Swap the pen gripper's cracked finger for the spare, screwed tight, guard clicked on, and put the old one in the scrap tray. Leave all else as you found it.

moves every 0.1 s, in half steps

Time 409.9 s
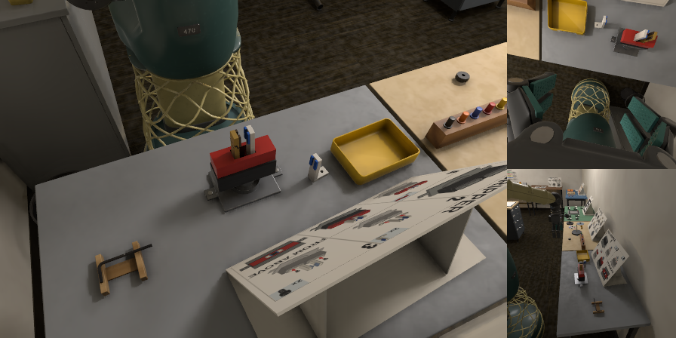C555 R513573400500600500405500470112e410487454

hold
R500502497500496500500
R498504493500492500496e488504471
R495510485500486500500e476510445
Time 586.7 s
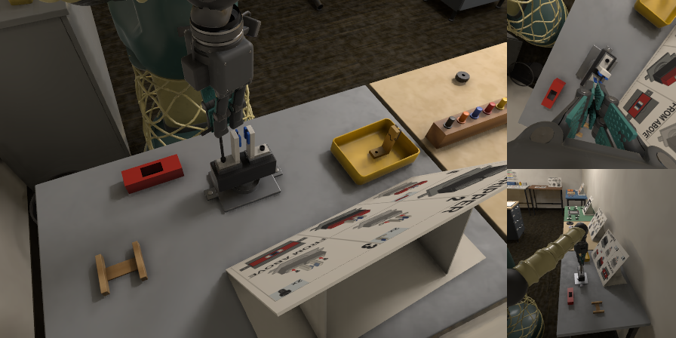C555 R489605348500600499561499420004e370548370

R503500497499538502500e508488506
R503500497499538502500
R503498497500538500500
R501498496500538500500
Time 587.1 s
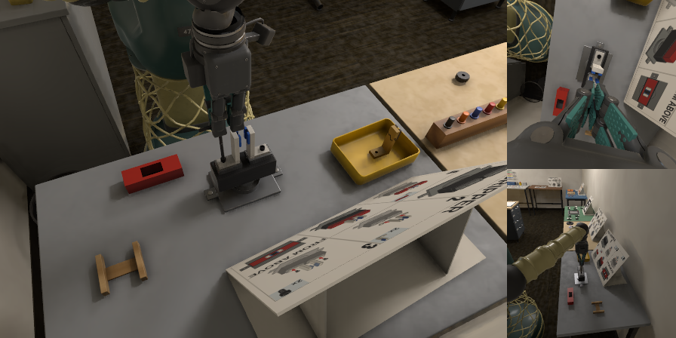C555 R489605347500600499539499408004e372545372

R503498497499538502500e506488505
R503498497499538502500
R501498496500538500500
R501498496498538499500
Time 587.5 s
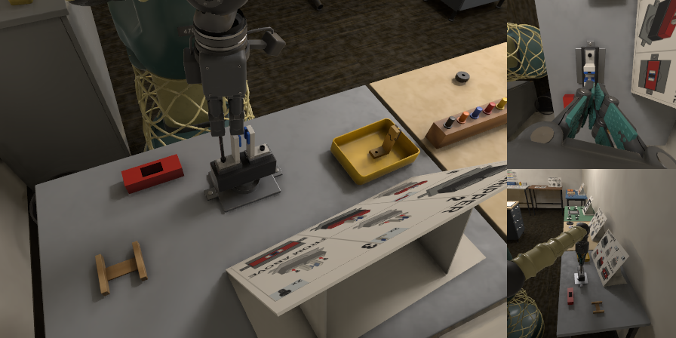C555 R489605346499600500511500401004e373542373

R500498497497538500500
R501498496499538502500e506488508
R501498496499538502500
R500498494500538500500
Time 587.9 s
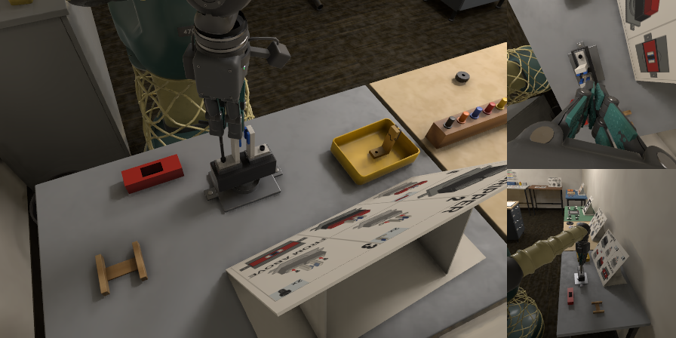C555 R489605345498600500478499402004e374539375

R500498497500538500500
R498498496500538500500e503488508
R498498496499538502500
R497498497497538500500
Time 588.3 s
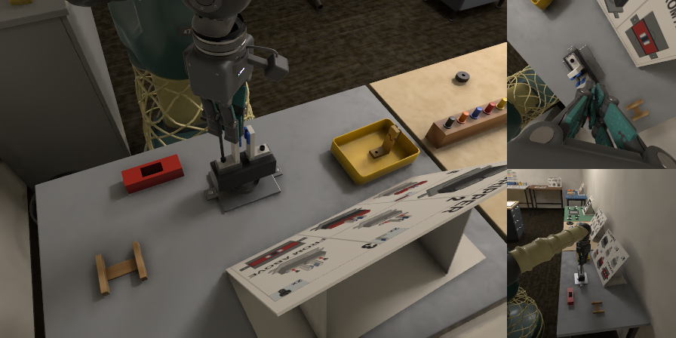C555 R489605345498600500454500411004e375536377

R498498499497538500500e502486510
R500498497500538500500
R498500496502534501500
R498500499500522500500
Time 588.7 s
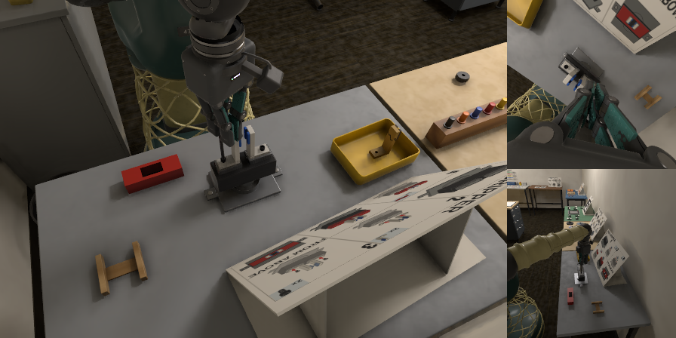C555 R489605344498600501430499428004e376533379

hold
hold
hold
R498500499499516502500
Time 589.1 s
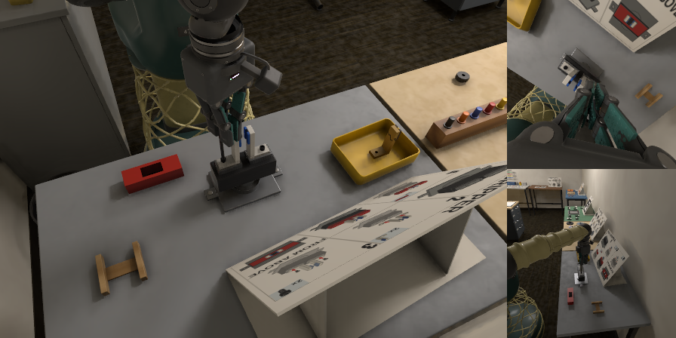C555 R489605344499600500428499431004e376533380

R498500499499532502500
R497500497500538500500e503488508
R497498497500538500500
R497498497500538500500
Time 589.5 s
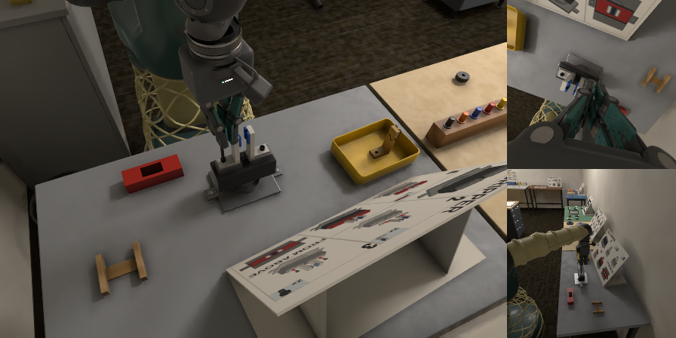C555 R488605344499600501413499450004e376530382

R497498500499538502500
R497498500499538502500e504486511
R496498499500538500500
R496498499500538500500
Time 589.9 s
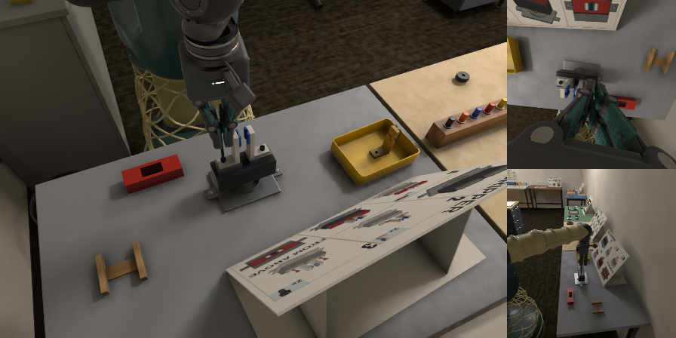C555 R487605343499600501402499481004e377526384

R497498500500538500500
R497498500499538502500
R497498500500538500500e504488514
R496498502500538500500
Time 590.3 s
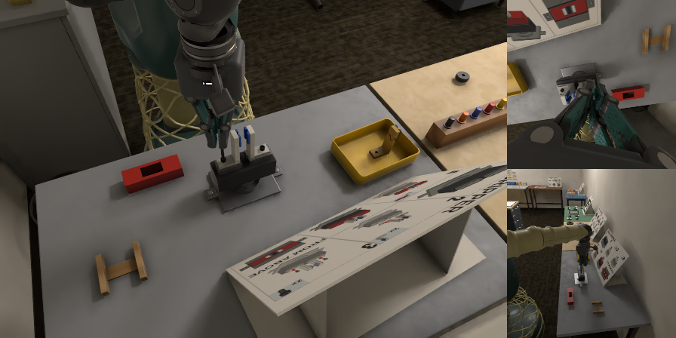C555 R486605343499600502400499510004e379523388

R496498502500538500500
R496498502499538502500
R497498503499538502500e507484514
R496498502500538500500
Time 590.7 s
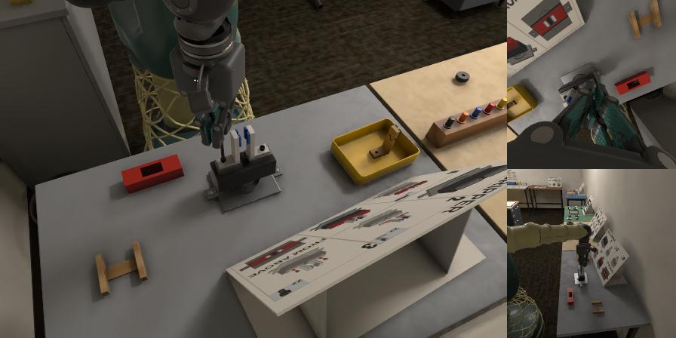C555 R486605344499600501407499538004e380519392

R496498502501538498500
R496498502500538500500
R497498503499538502500
R497498503499538502500e511484518
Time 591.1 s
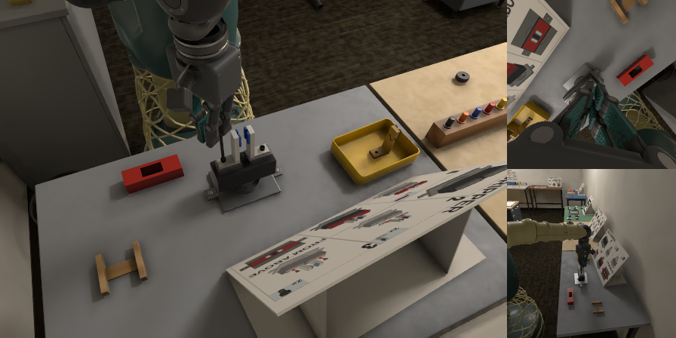C555 R485605344500600501422499563004e382515396

R497498503500538500500
R497498503500538500500
R497498503500538500500
R499498504499538502500
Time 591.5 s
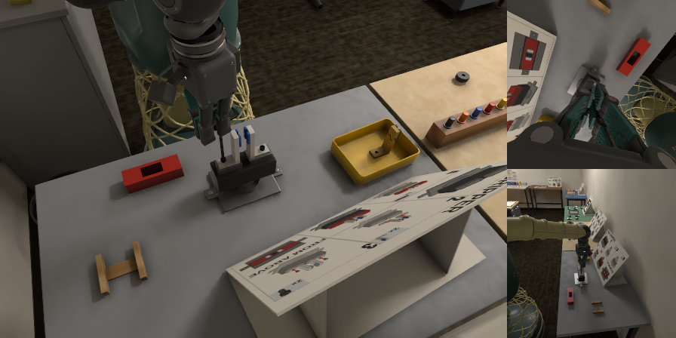C555 R484605345501600502443499582004e384511400

R499498504499538502500e514484520
R499498504500538500500
R497498503500538500500
R499498504500538500500
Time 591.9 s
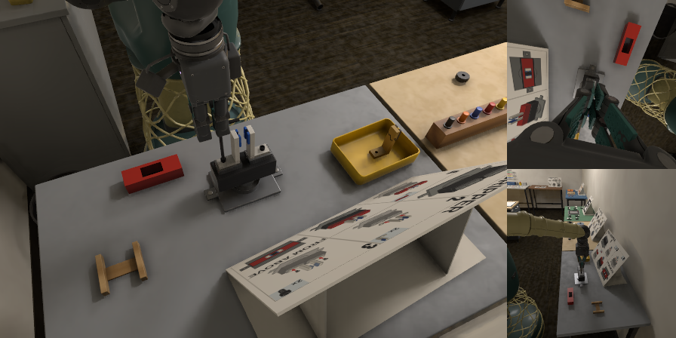C555 R484605345501600502469499595004e387508404

R500498506499538502500
R500498506499538502500e517484523
R499498504500538500500
R499498504500538500500
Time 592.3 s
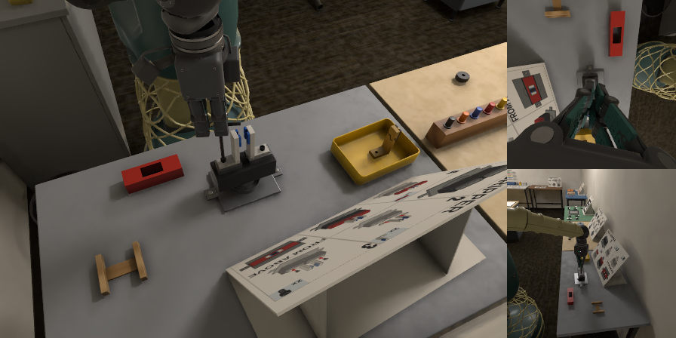C555 R484605346502600501497499600004e391504410

R500498506500538500500
R502498504499538502500
R502498504500538500500e522486521
R502498504500538500500
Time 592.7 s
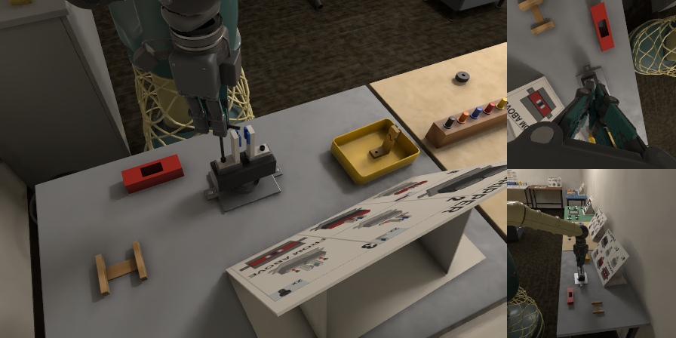C555 R484605347501600501526499597004e396500415

R502498504500536500500
R502498504500538500500e546480545
R502498504500538500500e569476561
R502498504499532502500e573478562
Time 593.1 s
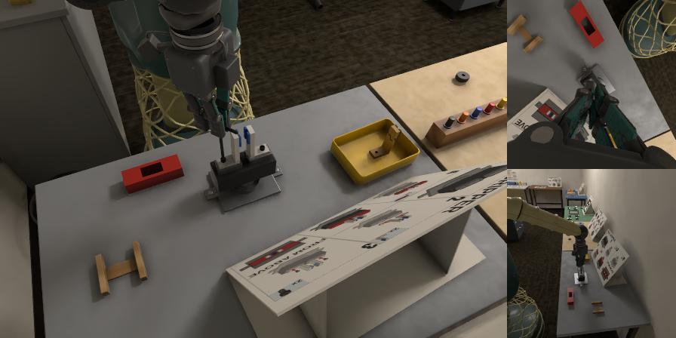C555 R484605348502600501552498586004e405496424

R502498504499526502500e565484553
R500498503499520502500e550492540
R502498501499514502500e536496528
R500498500500508500500
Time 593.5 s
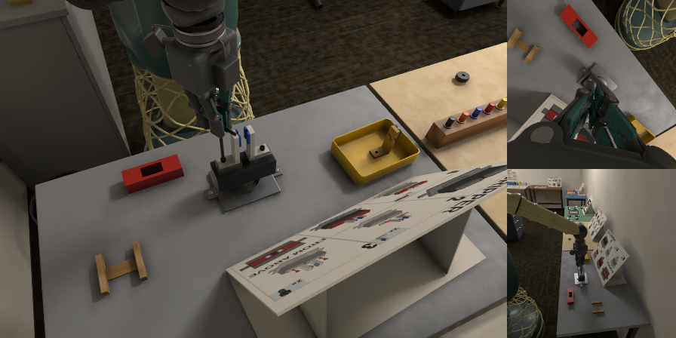C555 R485605348502600500563499578004e416494433

hold
R500498500500500500500
hold
hold
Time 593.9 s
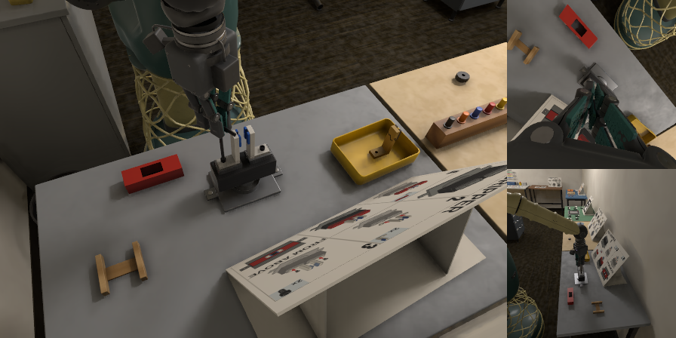C555 R484605348501600500563499578004e417494433

R499500502500500500540
R499500502500500500540
R500500500500500500540
R502500501500500500540
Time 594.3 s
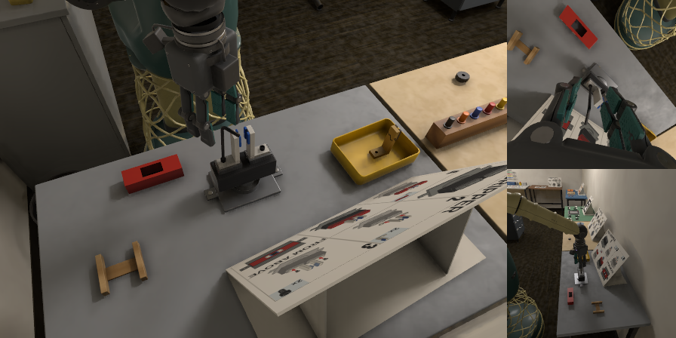C555 R484605348501600500563499577046e417494433

R500500500500500500540
R500498500500500500540
R500498500500500500536
hold
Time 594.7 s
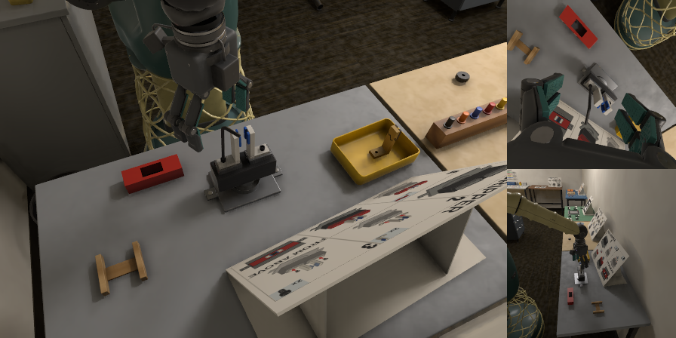C555 R484605348501600500563499577095e417494433

hold
hold
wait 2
R505500497500492500500e516502506
R511498493500480503500e529504506
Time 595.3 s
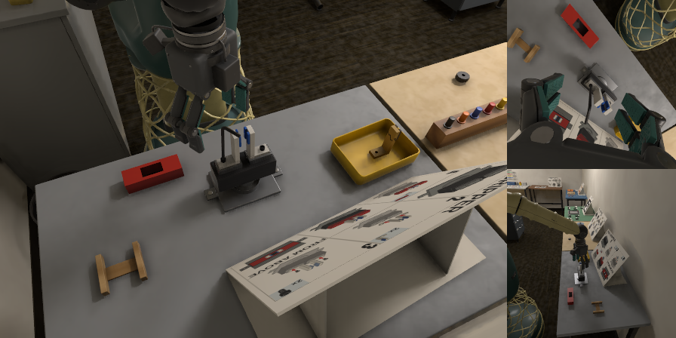C555 R485605348501600500560499580095e418494434

R514496493500472503500e515506495
R511498491500466503500
R504498493500452500500
R501500498500434500500e441508452
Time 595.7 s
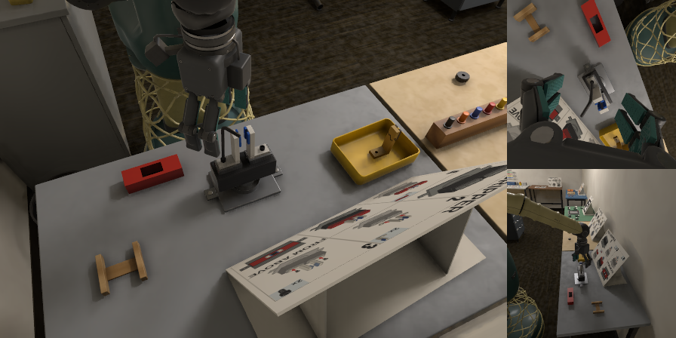C555 R487605346500600500537500593095e418496430

R500500503500418500500e421514438
R500500500500406500500
R500500500501400498500e430526438
R502500501501398498500
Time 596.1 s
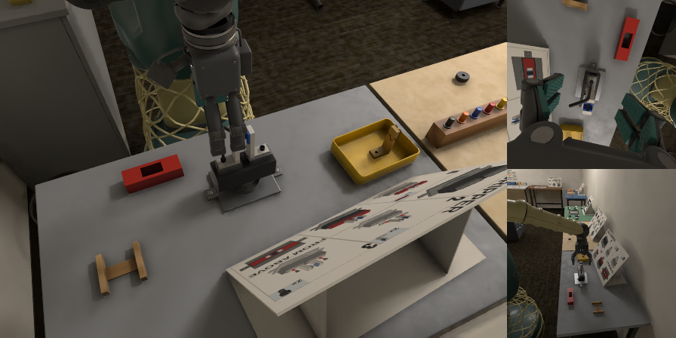C555 R487604347500600500461500592095e402500417

R500500500500398500500e435534437
R500500500500398500500
R500500500500398500500e446542440
R502500501500400500500
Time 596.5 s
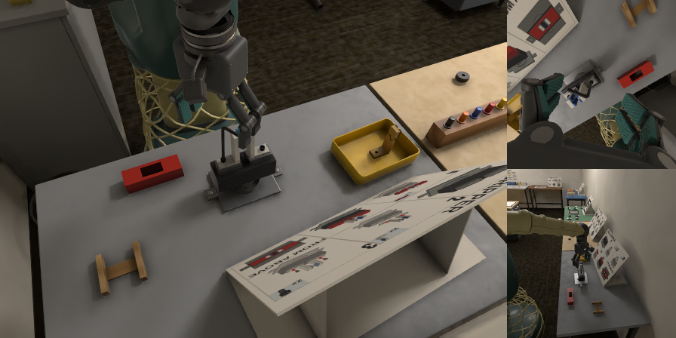C555 R487604346500600499408500539095e389507405

R500500500500404500500e458542448
R500500500502408501500e470534461
R500500500502408501500
R503500503500402500500
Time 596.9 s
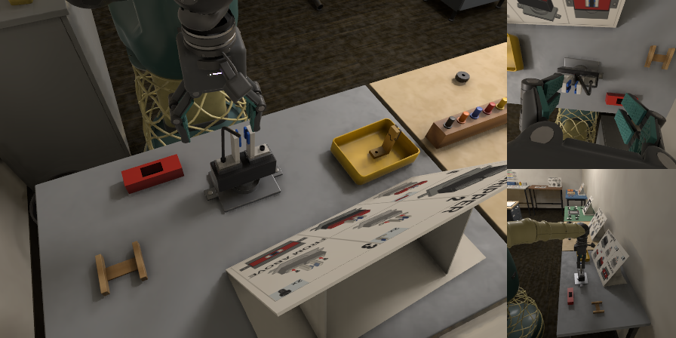C555 R486604346499600500405499469095e382515396

R502500501500398500500e468544454
R500502500500398500500
R500500500503400500500e474548457
R502500501502398501500
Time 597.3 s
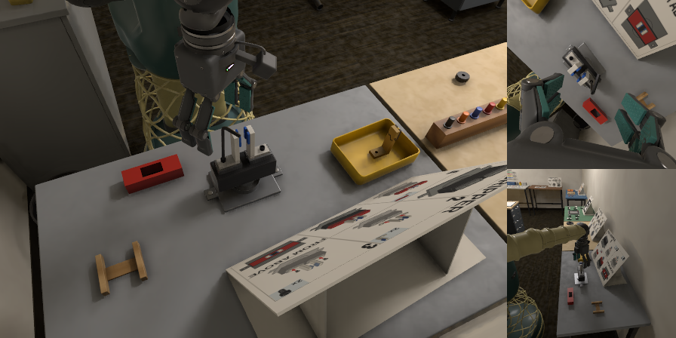C555 R486604346500600500445500416095e375525386

R500500500500398500500e480548462
R500500500500398500500
R500500500500398500500e485546466
R502500501500398500500
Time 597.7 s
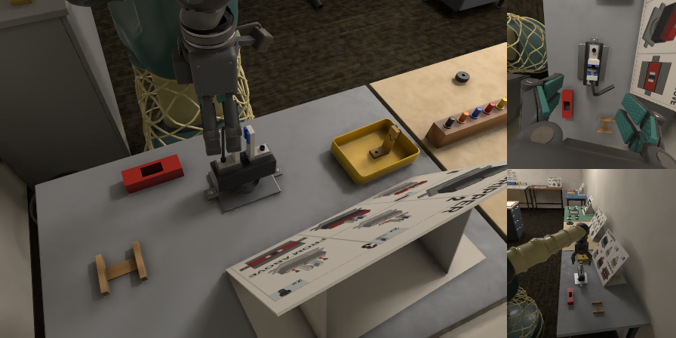C555 R486604346500600500519500402095e372535379

R502502501500398500500e489544470
R502500501500398500500
R500500500502398501500e492542475
R500500500502398501500
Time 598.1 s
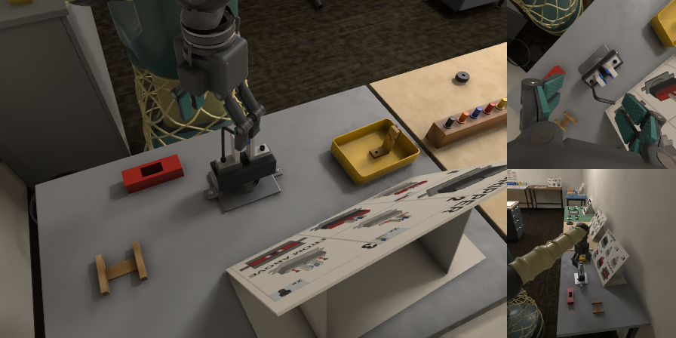C555 R487604346500600500582500443095e369544373

R502500501500398500500e494540476
R502500501500398500500
R499502502500398500500e494538479
R500500500500400500500
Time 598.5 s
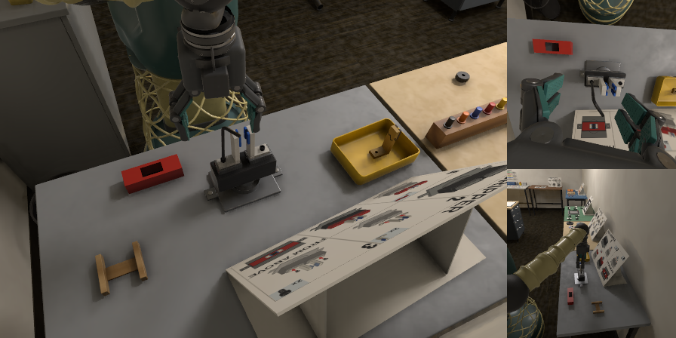C555 R487604346500600500597500526095e368552368

R500500500500408500500e499534483
R502500501502422501500
R503500500503440503500
R505500497503456505500e516512490
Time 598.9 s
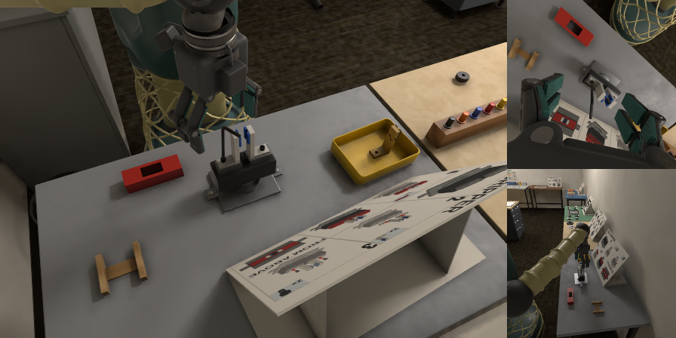C555 R487604346499600501569500572095e369557365

R507500498505468507500
R508500497505476507500
R505500497503484505500
hold
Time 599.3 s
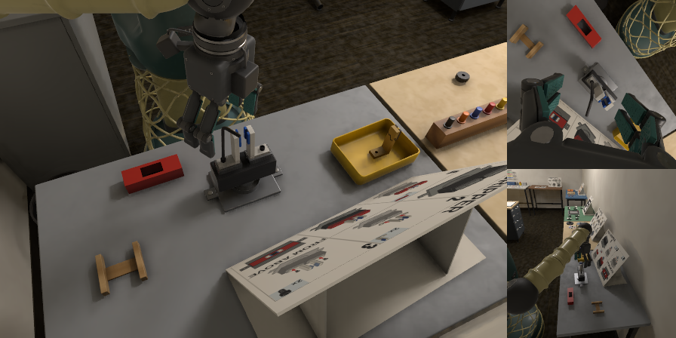C555 R488604345494600504557501582095e373559364

hold
R502500501500502500460
R502500501500500500460
R502498501500500500460
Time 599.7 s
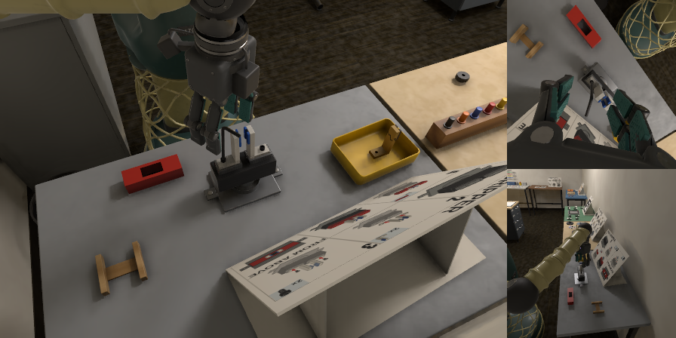C555 R488605345494600504557501582057e373559364

R499498502500500500460
R500500500500500500460
R500500500500500500461
hold
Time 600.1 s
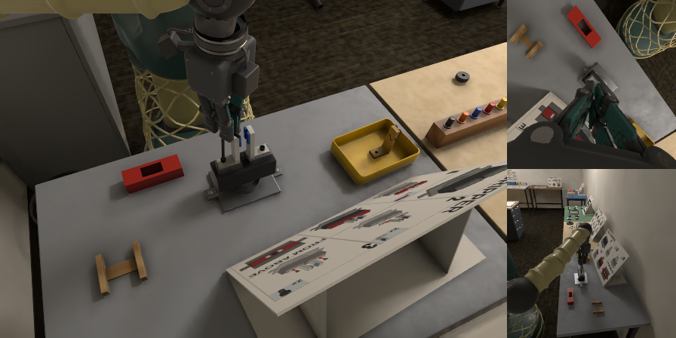C555 R488604345494600504557501582004e373558364

hold
hold
R499500502498506499500
R496500505497514495500
R493502505495522493500e476502503
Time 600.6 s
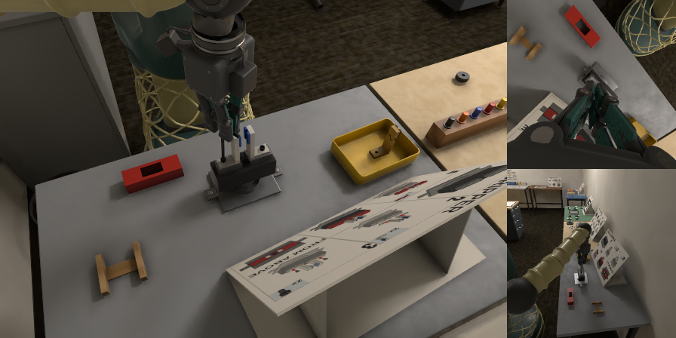C555 R488604346495600503560501580004e372558364

R493502505495530493500e476502503
R496502502498532496500
R499502502500532497500
R502502501500540500500
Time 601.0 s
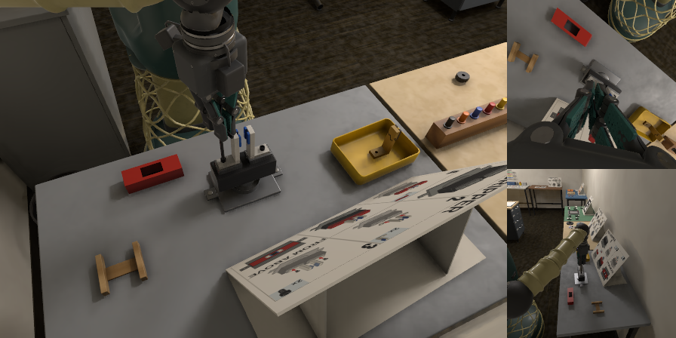C555 R487604346500600500577500563004e368557365

R502502501500552500500e502486507
R502502501502568501500
R500502500500582500500e502474513
R500502500500588500500
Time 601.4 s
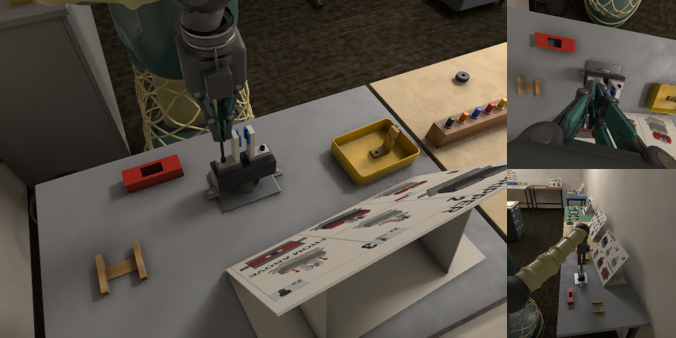C555 R487604346500600500598500519004e368552368

R500502500500590500500e504470517
R502502501500592500500
R502502501499592502500e504468520
R502502501500590500500
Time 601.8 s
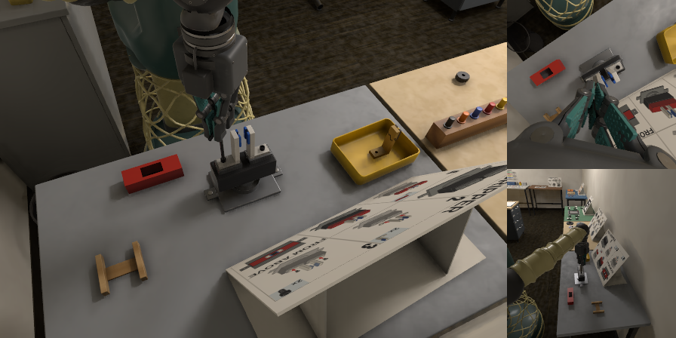C555 R487605346500600500588500452004e369545372

R500502500500590500500
R500502500500592500500e507464522
R502502501499592502500
R500502500500590500500e510464525
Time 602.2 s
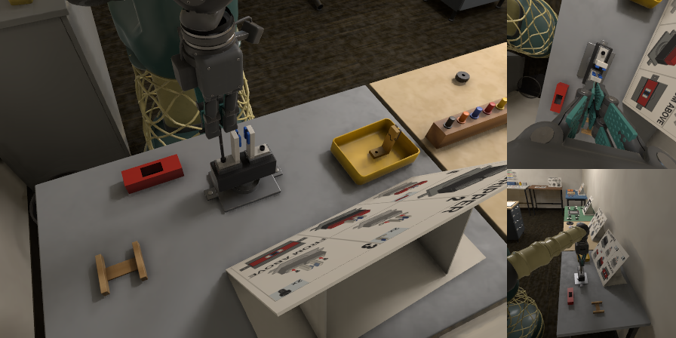C555 R487605346500600500538500407004e371537377

R500502500500590500500
R500502500500592500500e515464526
R502502501500592503500
R502502501500590503500e519460530
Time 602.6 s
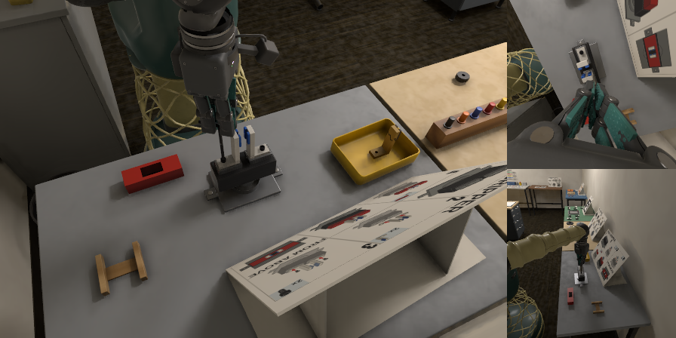C555 R486605346501600500479500402004e373529383

R500502500499590502500
R500502500500592500500e521460534
R500502500500592500500
R501502498500590500500e526462538
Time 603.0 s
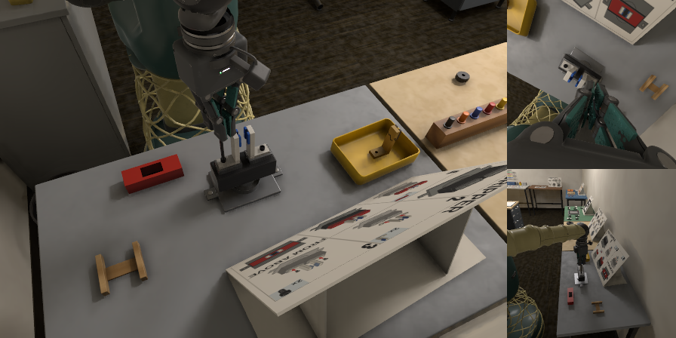C555 R486605346500600500422500438004e378520390

R500500500500590500500
R500500500500590500500e533460541
R500500500499592502500
R502500501499592502500e540462545
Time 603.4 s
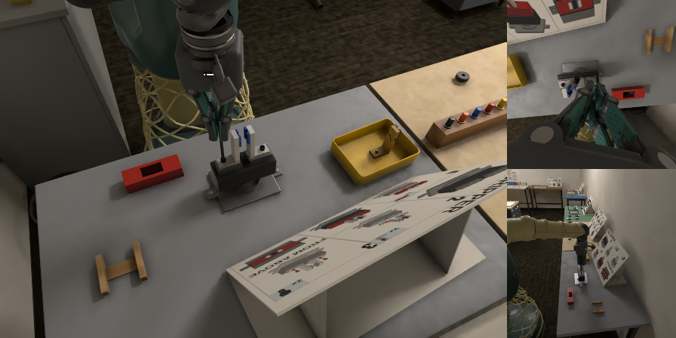C555 R486605346500600500400500501004e385511400

R502500501499590502500
R500500500500590500500
R500500500500590500500e547464550
R500500500499590502500
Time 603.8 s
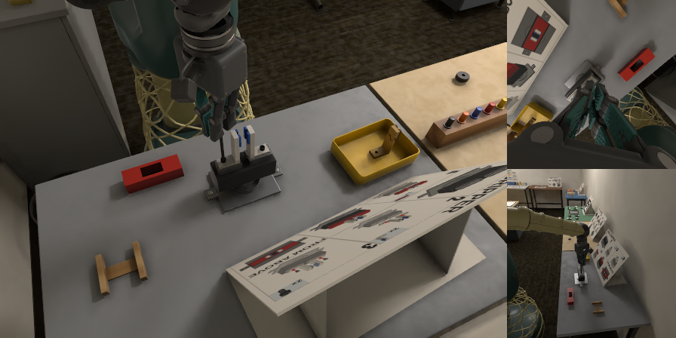C555 R487605347500600501429499570004e394504410

R500500500499592502500e554470554
R500500500499592502500
R500500500499590502500e563476556
R500500500499590502500
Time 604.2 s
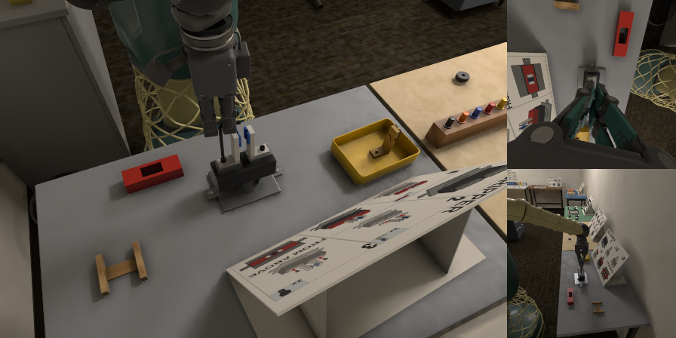C555 R487605346501600501489499599004e406498421

R502500501499590502500e568484556
R502500501500582503500
R500500500500568503500e556494540
R500500500499552502500
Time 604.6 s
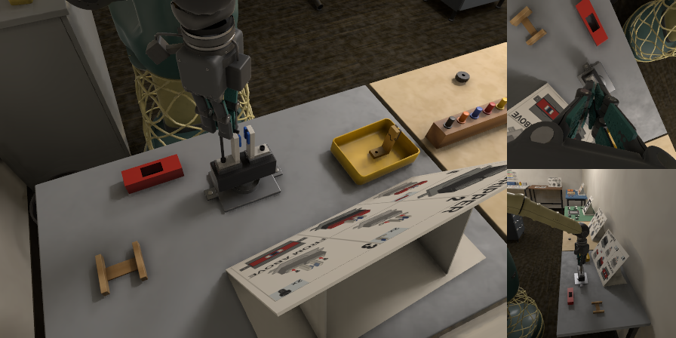C555 R487605346500600501548499588004e419495431

R500500500499538502500
R500500500500522500500
R500500500502510501500
hold
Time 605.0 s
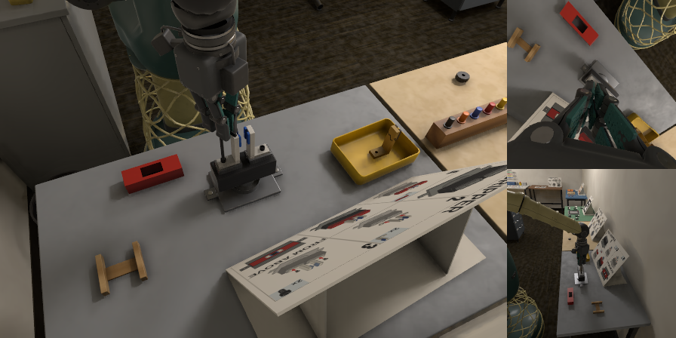C555 R487605346500600500564500577004e424495435

hold
R499500502500498500540
R499500502500500500540
R500500500500500500540
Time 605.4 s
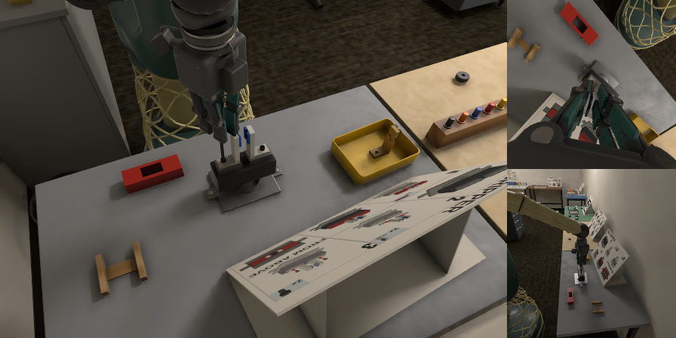C555 R487605346500600500564500577015e424495435

R502498501500500500540
R502498501500500500540
R500500500500500500537
hold
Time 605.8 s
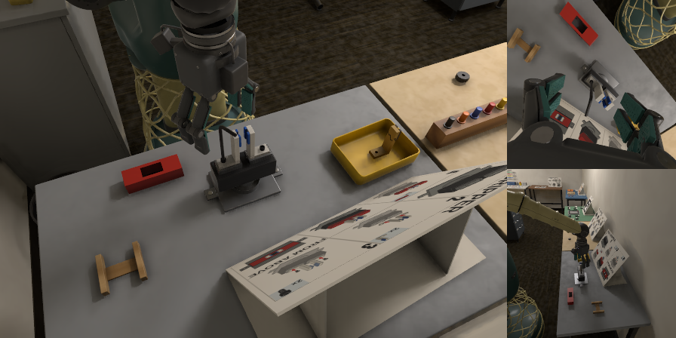C555 R487605346500600500564500577096e424495435

hold
hold
hold
R500500500500486500500e483500489
